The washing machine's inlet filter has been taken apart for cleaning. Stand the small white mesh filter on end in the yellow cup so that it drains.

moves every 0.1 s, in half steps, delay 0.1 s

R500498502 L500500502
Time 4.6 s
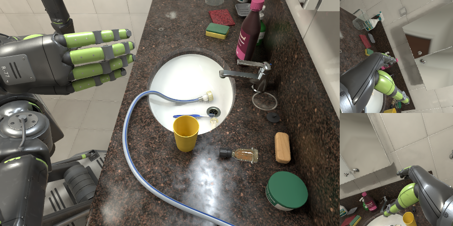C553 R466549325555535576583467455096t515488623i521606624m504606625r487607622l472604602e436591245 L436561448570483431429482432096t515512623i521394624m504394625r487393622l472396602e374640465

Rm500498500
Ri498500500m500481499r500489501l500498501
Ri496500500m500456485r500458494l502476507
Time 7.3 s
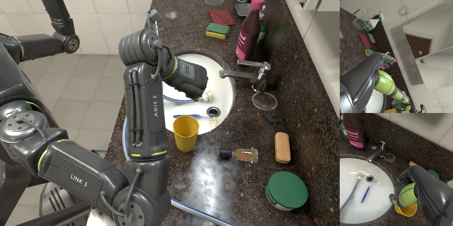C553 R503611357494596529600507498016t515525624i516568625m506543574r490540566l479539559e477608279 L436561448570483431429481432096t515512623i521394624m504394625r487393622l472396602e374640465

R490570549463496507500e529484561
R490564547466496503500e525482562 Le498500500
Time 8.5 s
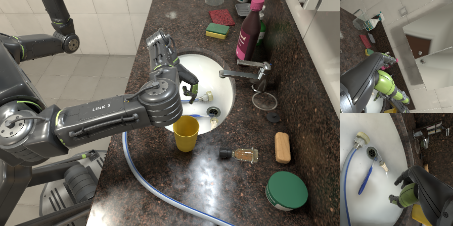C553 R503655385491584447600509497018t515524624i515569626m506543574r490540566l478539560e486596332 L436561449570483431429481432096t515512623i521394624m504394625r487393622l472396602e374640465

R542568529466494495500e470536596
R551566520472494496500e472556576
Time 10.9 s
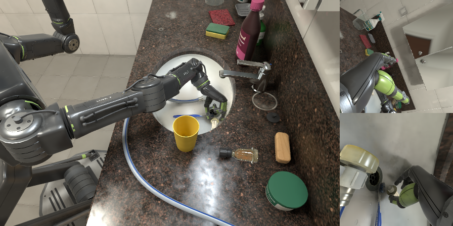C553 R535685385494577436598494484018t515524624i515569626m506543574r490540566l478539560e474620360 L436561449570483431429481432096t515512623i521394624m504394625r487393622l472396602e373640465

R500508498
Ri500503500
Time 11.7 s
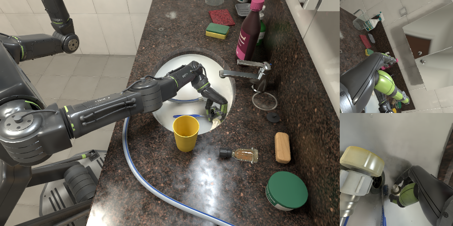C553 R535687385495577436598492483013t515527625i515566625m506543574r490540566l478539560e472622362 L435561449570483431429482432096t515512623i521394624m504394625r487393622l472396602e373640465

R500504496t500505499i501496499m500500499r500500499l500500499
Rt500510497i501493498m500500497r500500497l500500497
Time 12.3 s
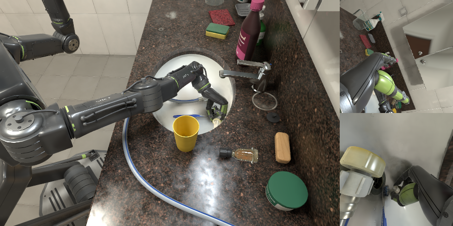C553 R536687385494577436598493483003t516534623i516561624m506543571r490540563l479539557e472622361 L436561449570483431429481432096t515512623i521394624m504394625r487393622l472396602e373640465

R482462497508498501500t500500501i500499500m500500497r500500497l500500498
R479460492510498501500t500501500m500500497r500501498l500500498e532450454
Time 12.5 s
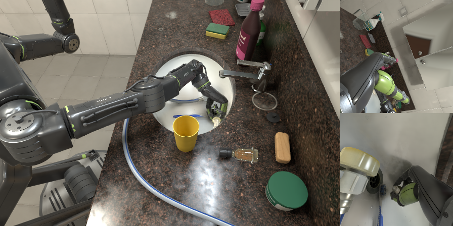C553 R535684385495578437598493484004t516533623i516561624m506543569r490540562l479540555e475619359 L436561449570483431429481432096t515512623i521394624m504394625r487393622l472396602e374640465

R475462490512498501500t500503499i500498499r500501498
R473462488514498499500t500505498i500496499m500501498r500501498l500501498
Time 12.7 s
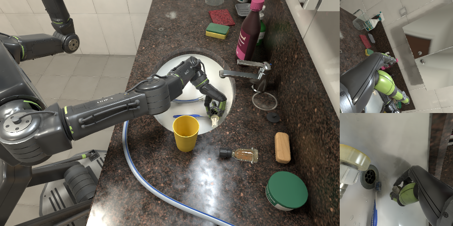C553 R533680385495580440599494484005t515532624i516561624m506543568r490540560l479540554e479613353 L436561449570483431429482432096t515512623i521394624m504394625r487393622l472396602e373640465

R473464488514500499500t500506498m500501498r500501498
R479470490512500501500i501494498m500501498r500501498l500501498
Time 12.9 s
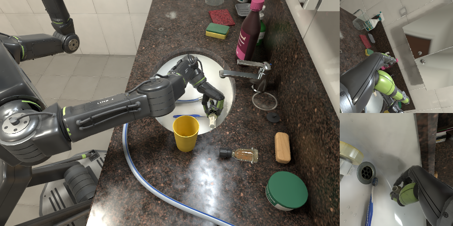C553 R530677384496583444599494485005t516533623i516561624m506544566r490541559l479540553e482608347 L436561449570483431429482432096t515512623i521394624m504394625r487393622l472396602e373640465

R485476493510498501500i501495498m500501498r500501498
R490486495t500503500i500496499m500501498l500501499
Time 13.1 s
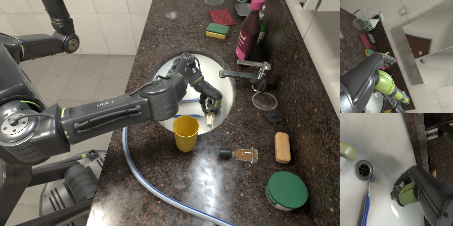C553 R527674383497586448599495485004t515534623i516561624m506544565r490541558l478541552e484605342 L436561449570483431429482432096t515512623i521394624m504394625r487393622l472396602e373640465

Rt500500501i499500500m500500499r500501499
R498498498m500499501r500501501l501500501
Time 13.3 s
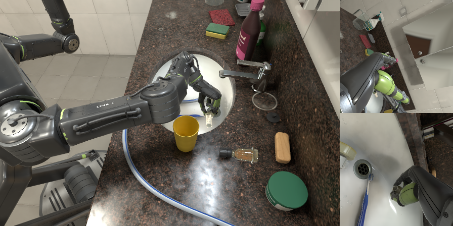C553 R526672382497587450599495486005t515533623i516561624m506545564r490542557l478541551e485604340 L436561449570483431429482432096t515512623i521394624m504394625r487393622l472396602e373640465

Rt500503499i500498500m500499502r500500502l501499502
R498494498502500500500i500497500m500499503
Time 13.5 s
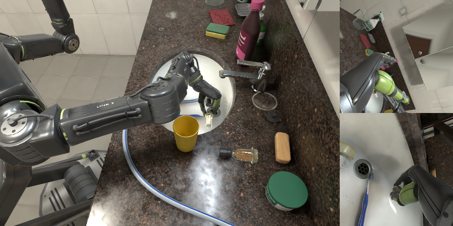C553 R526672382497587450599495486006t515532624i516561624m506545564r490542557l478542551e485604340 L436561449570483431429481432096t515512623i521394624m504394625r487393622l472396602e373640465

R489480493508500499500
R477462484516498497500i500496499
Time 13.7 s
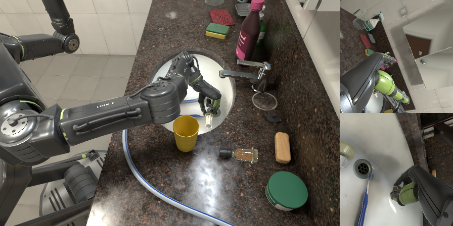C553 R526672382497587451599496485005t515533624i515562625m506544565r490542559l479541553e485604339 L436561449570483431429481432096t515512623i521394624m504394625r487393622l472396602e373640465

R472440476526496498500l500500501e512460423
R468428471534496499500t501503500i501495499e508456404
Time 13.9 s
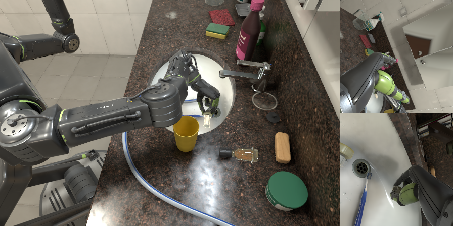C553 R524669381498590456599495486005t515533624i515562625m507544566r490542559l479541553e486601334 L436561449570483431429481432096t515512623i521394624m504394625r487393622l472396602e373640465

R470420469536496497500t501505499i501494498e501462394
R477418468536496499500t501506499m500501499r499500499l500500499e494476397
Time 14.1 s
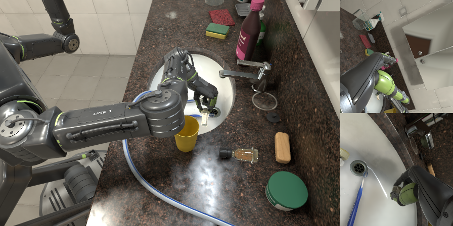C553 R521661378499595468599496487005t515533624i515561625m507544566r490542559l479541554e487596323 L436561449570483431429482432096t515512623i521394624m504394625r487393622l472396602e373640465

R482418468536496499500t500508498i501493498m500501498r499501498l500500498e486478397
R486416469538496499500t500509498i501492498l500501498
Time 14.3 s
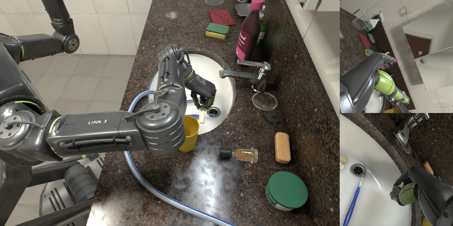C553 R518653375501598481599497489004t516533624i516560625m507544566r490542559l478541554e486593311 L436561448570483431429482432096t515512623i521394624m504394625r487393622l472396602e373640465

R490414469538494499500t500509497i501491497m500501498r500501498l500501498
R495416467536494499500
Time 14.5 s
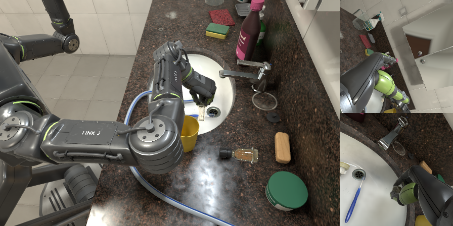C553 R517644373501600496599498490004t516534624i516560625m507545565r490543557l478541552e484591300 L436561449570483431429482432096t515512623i521394624m504394625r487393622l472396602e374640465

R499416464536496499500t500508498i501491498m500500498
R501418464536496501500t500505499i500495499m500500499
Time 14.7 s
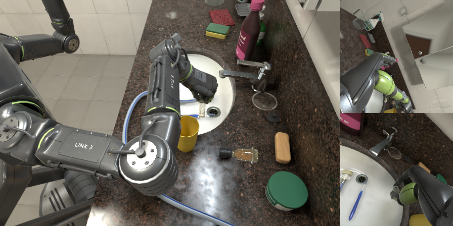C553 R516635370502599510600499492004t515534624i516560625m507545564r490543556l478542551e481592290 L436561448570483431429482432096t515512623i521394624m504394625r487393622l472396602e374640465

R501422464536496501500t500504499i500497499m500499501r500500501l501499501
R499426462536496499500m500499503r500499502l501499502
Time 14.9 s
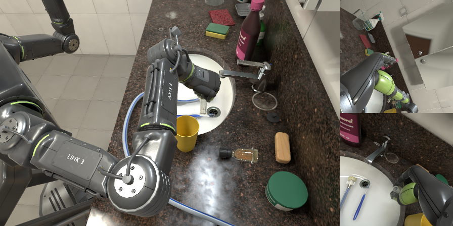C553 R517626366501597524600500494004t515533624i516560625m507545563r490543556l478542551e477593281 L436561448570483431429482432096t515512623i521394624m504394625r487393622l472396602e374640465

R499430458536496499500
R498436456536496501500i501496499m500500502r500499502
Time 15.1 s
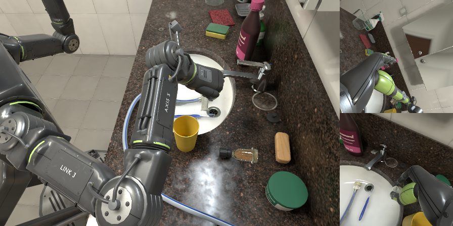C553 R517618363501593538600501495004t515533624i516561625m507544564r490542557l478541552e473595274 L436561448570483431429482432096t515512623i521394624m504394625r487393622l472396602e374640465

R494444455538496501500
R488452451538496499500
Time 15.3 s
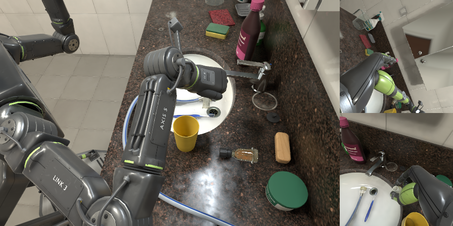C553 R517611358500587550600502497004t515534624i516561625m507544566r490542558l479541553e469598267 L436561448570483431429482432096t515512623i521394624m504394625r487393622l472396602e374640465

R480462444536496499500
R471472439536496499500
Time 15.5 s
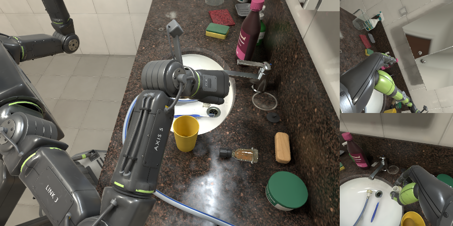C553 R516605353499578562600502499004t515534624i516561625m507544566r490541559l479541553e463602261 L436561448570483431429482432096t515512623i521394624m504394625r487393622l472396602e374640465

R459484436536496499500e418560445
R453494436534496499500t501504499i500494499m500500501l500500501e414570453
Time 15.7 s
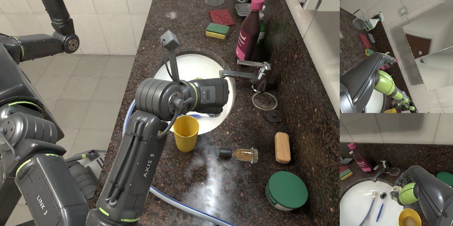C553 R513602347499569573600502500004t515534624i516561625m507544566r490541559l479541553e455607254 L436561448570483431429482432096t515512623i521394624m504394625r487393622l472396602e374640465

R454500446528496498500i500495499
R461504459520496498500t501505499i501494498
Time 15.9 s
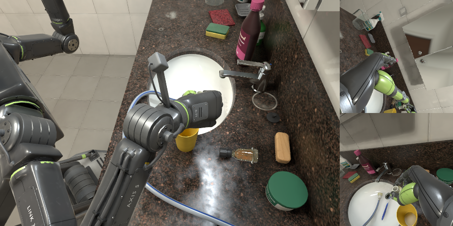C553 R508601340498558581600501502004t515534624i516561625m507544566r490541559l478541553e446614249 L436561448570483431429482432096t515512623i521394624m504394625r487393622l472396602e373640465

R478500480510498499500t501504499i501495498m500500499l501500499
R492500495t500504499
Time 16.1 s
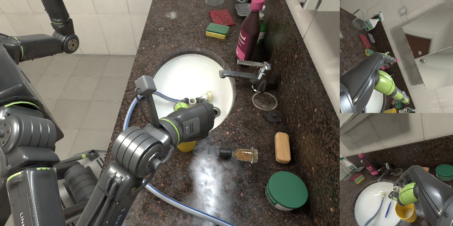C553 R504601335497551586600500503004t516533624i516561625m507544567r490541559l478541554e438620246 L436561448570483431429482432096t515512623i521394624m504394625r487393622l472396602e373640465

Ri500496499m499500500l501500500
R500498502500500500500m500500501
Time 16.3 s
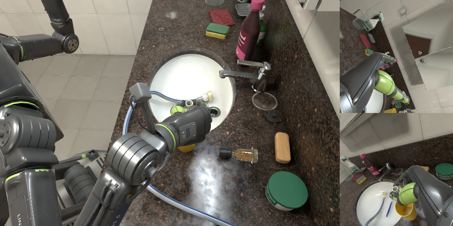C553 R503601335497550586600500503004t516533624i516560625m507544566r490541559l479541553e437621246 L436561448570483431429482432096t515512623i521394624m504394625r487393622l472396602e373640465

R500502502
R496526506
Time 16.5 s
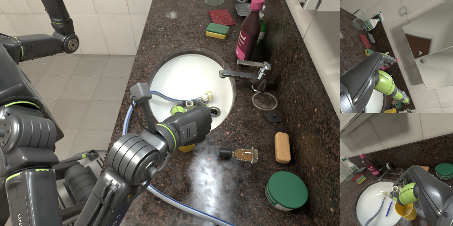C553 R503601335497550586600500503004t516533624i516561625m506544566r490541559l479541554e436621246 L436561448570483431429482432096t515512623i521394624m504394625r487393622l472396602e373640465

R493552507502500500500
R493566507
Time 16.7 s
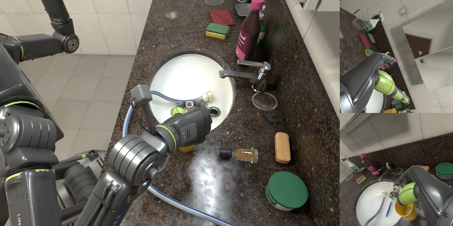C553 R503604335497550586600500503004t515533624i516561625m507544567r490541559l479541554e435622245 L436561448570483431429482432096t515512623i521394624m504394625r487393622l472396602e373640465

R496570506e468520495
R496564506e474518498
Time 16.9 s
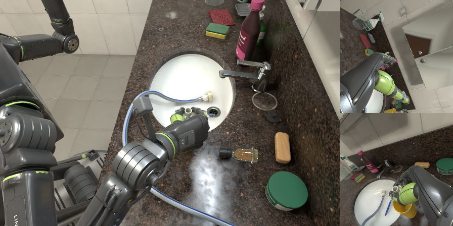C553 R502611336497549587600500503004t515533624i516561625m507544567r490541559l479541554e431623244 L436561448570483431429482432096t515512623i521394624m504394625r487393622l472396602e373640465

R498554504e478512498
R498542502e484508499
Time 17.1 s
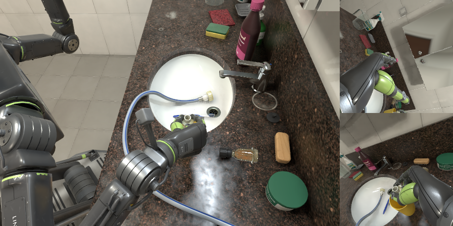C553 R502619336497549587600500504004t515533624i516561625m507544567r490541559l479541554e428625244 L436561448570483431429482432096t515512623i521394624m504394625r487393622l472396602e373640465

R498530502
R498516500
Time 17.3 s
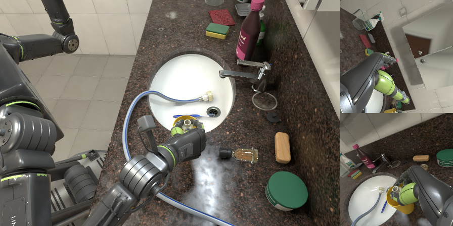C553 R502624336497549587600500504004t515533624i516561625m507544567r490541559l479541554e426626244 L436561448570483431429482432096t515512623i521394624m504394625r487393622l472396602e373640465

hold
hold
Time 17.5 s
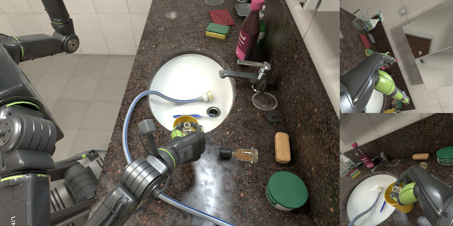C553 R502626336497549587600500504004t515533624i516561625m507544567r490541559l479541554e425627243 L436561448570483431429482432096t515512623i521394624m504394625r487393622l472396602e374640465

R500498502
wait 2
R498498504
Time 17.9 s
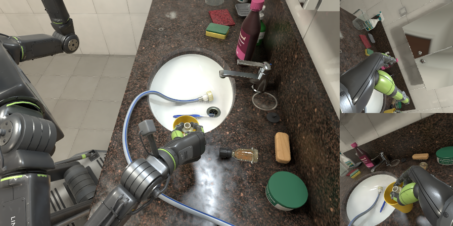C553 R502626336497549587600500503004t515533624i516561625m507544567r490541559l479541554e425627243 L436561448570483431429482432096t515512623i521394624m504394625r487393622l472396602e374640465

R498498506
hold
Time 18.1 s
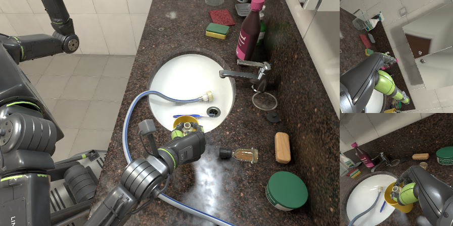C553 R502626336497549587600500503004t515533624i516561625m507544567r490541559l479541554e425627243 L436561448570483431429482432096t515512623i521394624m504394625r487393622l472396602e374640465

hold
hold
Rt500502500i500498500
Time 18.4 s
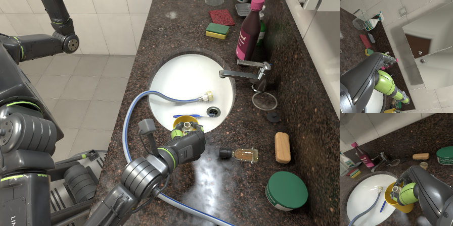C553 R502626337497549587600500504004t515533624i516561625m507544567r490541559l479541554e426626243 L436561448570483431429482432096t515512623i521394624m504394625r487393622l472396602e374640465

Rt499500500i500499500
Rt500498500i500502500
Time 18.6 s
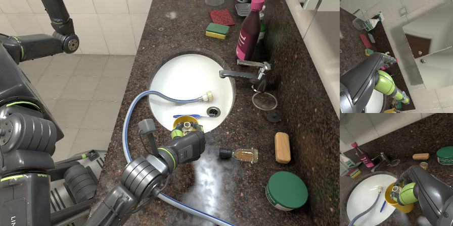C553 R502626337497549587600500504005t515533624i515561625m507544567r490541559l479541554e426626243 L436561448570483431429482432096t515512623i521394624m504394625r487393622l472396602e374640465

Rt500496500i500504500
hold
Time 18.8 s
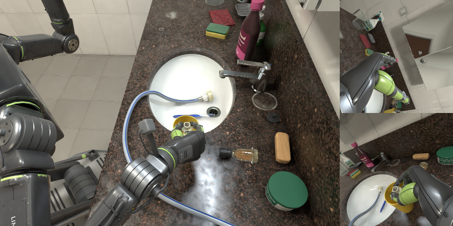C553 R502626337497549587600500503007t515532624i515562625m507544567r490541559l479541554e426626243 L436561448570483431429482432096t515512623i521394624m504394625r487393622l472396602e374640465

Rt500497500m500500501r500500501l500500501
Rt500498500m500499503r500499503l500499502
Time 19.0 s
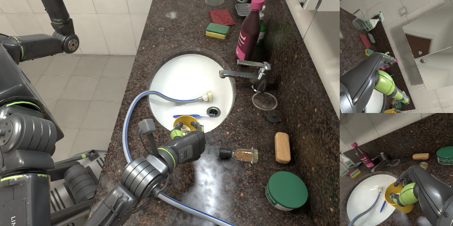C553 R502626337497549587600500503010t515529624i515565625m507544567r490541559l479541554e426626243 L436561448570483431429482432096t515512623i521394624m504394625r487393622l472396602e374640465

Ri500501500m500499505r500499505
Rm499500505r500499505
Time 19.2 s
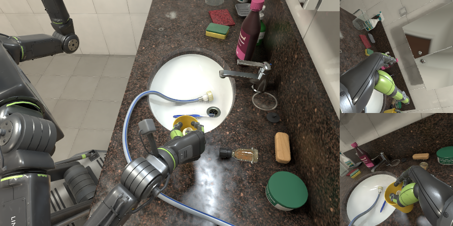C553 R502626337497549587600500503011t515528624i515565625m507544569r490541561l479540555e426626243 L436561448570483431429482432096t515512623i521394624m504394625r487393622l472396602e374640465

Rm499499503r500499503l500500502
R500486502m500500502r500500502
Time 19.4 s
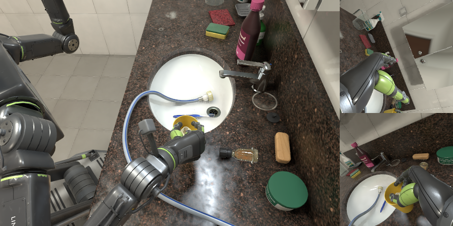C553 R502626337497549587600500503012t515528624i516566625m506543572r490540564l479540556e426626243 L436561448570483431429482432096t515512623i521394624m504394625r487393622l472396602e374640465

R500468502m500500502
R498454502l500500502
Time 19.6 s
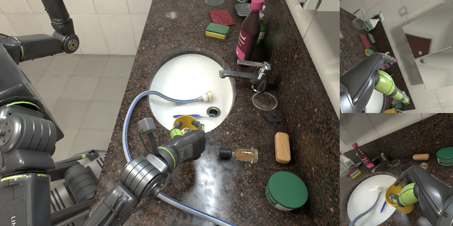C553 R502624337497549587600500503012t515528624i516566625m506543573r490540565l478540557e426626243 L436561448570483431429482432096t515512623i521394624m504394625r487393622l472396602e374640465

R498442502
R498444502e524494506
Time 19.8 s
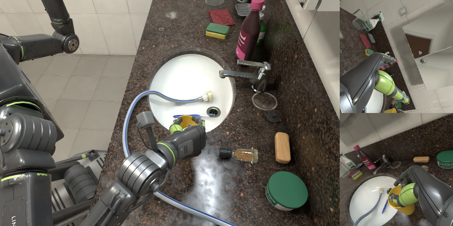C553 R502619337497549587600500503012t515528624i516566625m506543574r490540566l478540558e428625244 L436561448570483431429482432096t515512623i521394624m504394625r487393622l472396602e374640465

R498454502
R498470502l501499501
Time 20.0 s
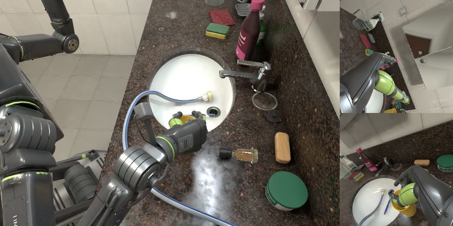C553 R502613337497549587600500503012t515528624i516566625m506543574r490540566l478540559e430624244 L436561448570483431429482432096t515512623i521394624m504394625r487393622l472396602e373640465

hold
R500496502
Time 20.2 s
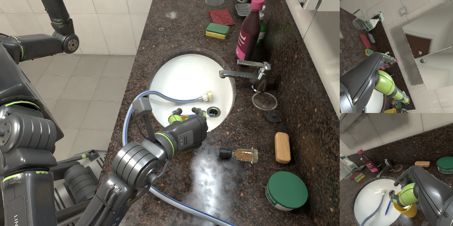C553 R502611337497549587600500503012t515528624i516566625m506543574r490540566l479539559e432623244 L436561448570483431429482432096t515512623i521394624m504394625r487393622l472396602e373640465

hold
hold
R499480492488500499500t500488500i499512500
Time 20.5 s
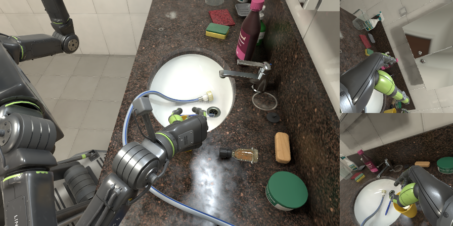C553 R502610337497549587600500503012t515528624i516566625m506543574r490540566l479539560e432623244 L436561448570483431429482432096t515512623i521394624m504394625r487393622l472396602e373640465

R499460482474500500500t500476500i499524500
R498450478468500499500t500466500i500533500
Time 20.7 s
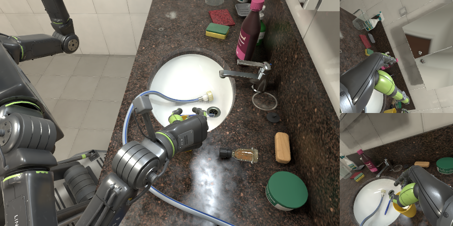C553 R502609336497552585600500503015t515526624i515568626m506543574r490540566l479539560e433622245 L436561448570483431429482432096t515512623i521394624m504394625r487393622l472396602e373640465

R498448476466500499500t500472499i500526499
R498446476464500499500t500481498i501517497
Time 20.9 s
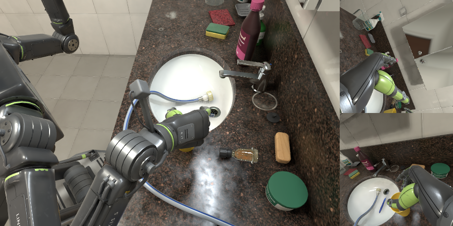C553 R502604333497562578600500503045t515506625i515589626m506543574r490540566l479539560e438618245 L436561448570483431429482432096t515512623i521394624m504394625r487393622l472396602e373640465

R500448476464500499500
R500454478468500499500i500503499
